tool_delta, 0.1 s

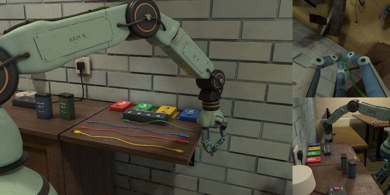R 241 413 835, 8 100 -5, -95 9 30, 4, tips 0 -9 145, 10 5 147, -10 4 146. Base. Camera 1159, 0 26 97, 100 -1 0

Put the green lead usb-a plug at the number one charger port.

R501495480500500500496t500504498i490495495m510496495
